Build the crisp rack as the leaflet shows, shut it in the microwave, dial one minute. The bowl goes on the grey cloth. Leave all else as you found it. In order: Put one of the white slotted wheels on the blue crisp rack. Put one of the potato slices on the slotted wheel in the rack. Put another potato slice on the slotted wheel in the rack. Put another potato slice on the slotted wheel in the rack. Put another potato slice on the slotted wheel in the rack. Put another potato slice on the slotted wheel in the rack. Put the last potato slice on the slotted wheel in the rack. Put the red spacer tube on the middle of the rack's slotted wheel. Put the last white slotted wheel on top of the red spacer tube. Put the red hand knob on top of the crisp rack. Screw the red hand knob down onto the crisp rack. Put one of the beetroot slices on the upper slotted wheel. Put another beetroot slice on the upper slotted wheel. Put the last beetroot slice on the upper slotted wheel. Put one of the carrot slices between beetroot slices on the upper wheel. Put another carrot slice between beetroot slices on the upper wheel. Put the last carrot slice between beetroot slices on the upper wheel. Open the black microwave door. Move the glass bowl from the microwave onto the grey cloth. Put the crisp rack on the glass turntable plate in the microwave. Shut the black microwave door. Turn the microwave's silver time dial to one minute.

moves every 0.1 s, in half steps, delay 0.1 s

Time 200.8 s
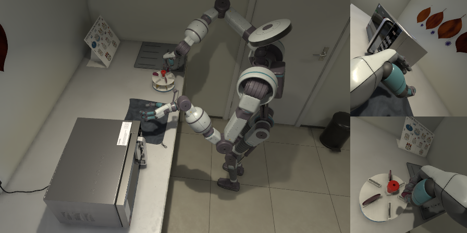C547 R492827682500600501424500565000t521548653i534567655m509568654e590733742 L456813554410526536538500593056t521480653i534404654m509404654e591885542

hold
hold
R501500502
hold
hold
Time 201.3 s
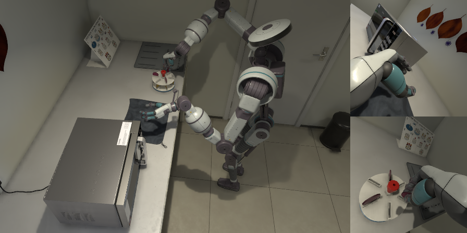C547 R492827683500600500424500565000t522548653i534567655m509568654e590733742 L456813554410526536538500593056t521480653i534404654m509404654e591885542

hold
R500504500
R501508502
R501512502498502501500
R499512503
R498512501500502500500
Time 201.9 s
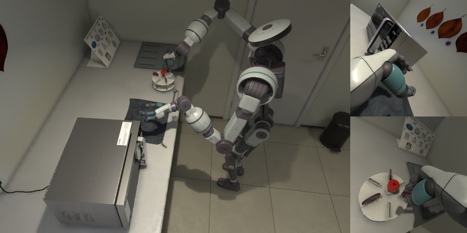C547 R492829683500600500424500565000t522548653i534567655m509568654e590734742 L456813554411526536538500593056t521480653i534404654m509404654e591885542

R498512501e495498494
R500512500
R500510500
R500512500
hold
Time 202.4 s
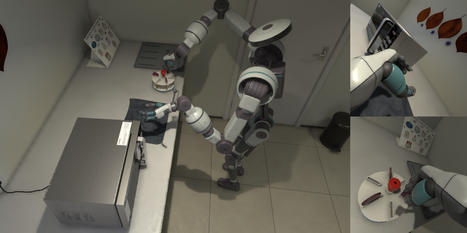C547 R492832683500600500425500566000t522548653i534567655m509568654e589734742 L456813554411526536538500593056t521480653i534404654m509404654e592884542

hold
hold
hold
Rt503511496i498494498m499494497
hold
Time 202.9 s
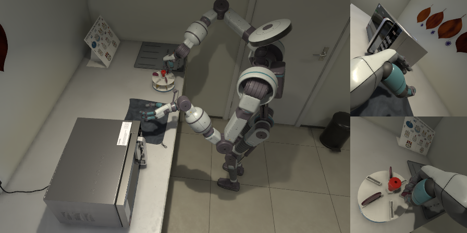C547 R492833683500600500425500566000t522548653i534567655m509568654e589735742 L456813554410526536538500593056t521480653i534404654m509404654e592885542

R499500498
hold
hold
hold
Rt502508498i499495499m500497499
Rt501502500i500499500m500499500
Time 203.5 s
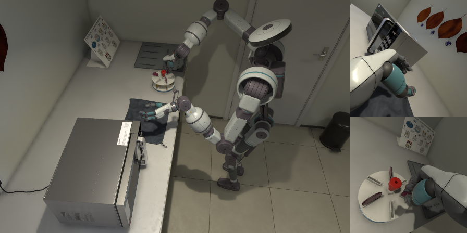C547 R492833683500600500425500566000t522548653i534568655m509568654e588735741 L456813554410526536538500593056t521480653i534404654m509404654e592885542

Rt500499500i500501500m500501500
hold
Rt500499499i500501499m500501499
Ri500501500m500501500
Rt500497500i500504500m500504500
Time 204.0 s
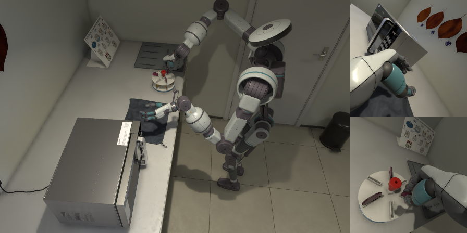C547 R492833683500600500425500566003t522546653i534569655m509570654e588735741 L456813554410526536538500593056t521480653i534404654m509404654e592885542

Rt500493500i500508500m500507500
Rt500490500i500510499m500510500
Rt500489500i500511499m500510500
Ri500507500
hold
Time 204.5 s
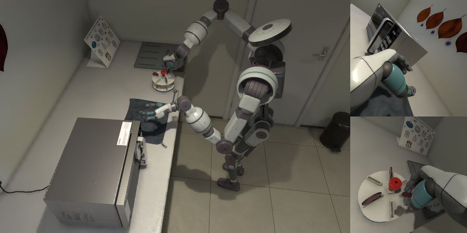C547 R492833683500600500425500566025t522535653i534581654m509581654e588735741 L456813554410526536538500593056t521480653i534404654m509404654e592885542

hold
hold
R500496500
R500478500
R501458506
R504442529500494500500e537472519
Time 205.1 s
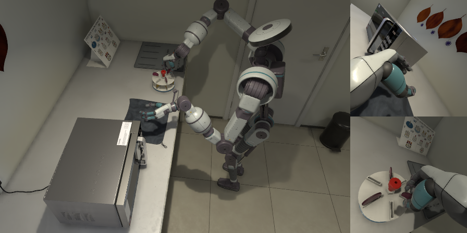C547 R492830683500600500425500566030t522532653i534583655m509583654e590733742 L456813554411526536538500593056t521480653i534404654m509404654e592885542

R508444559500488500500e558478537
R511464589500482500500e576494555
R513490611499480498500e583512563
R512504618500480500500e585522562
R511508616498480501500e584526557
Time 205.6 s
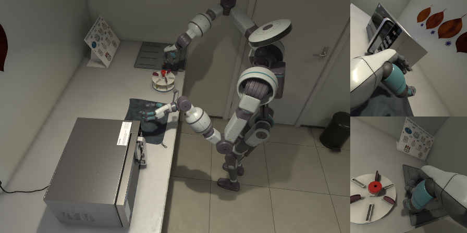C547 R494821703500600500417500555030t522532653i534583655m509583654e608733755 L456813554411526537538500593056t521480653i534404654m509404654e591885542

R512510613498478501500e581528550
R514514612500476500500e578530545
R516518611500476500500e571534540
R514516612498476501500e568530534
R514524612498476501500e561532529
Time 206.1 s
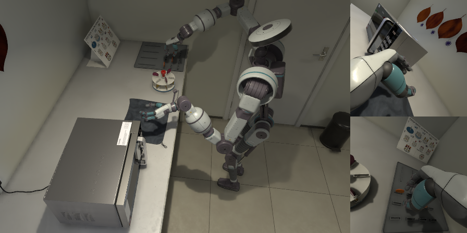C547 R498824732501600500407500537030t522532653i534583655m509583654e627740766 L456813554411526537538500593056t521480653i534404654m509404654e592885542

R512520613501476502500e553530524
R514522612501478502500e544532520
R513536606500478500500e536536517
R511550589500482500500e523536513
R508562566500488500500e509536509
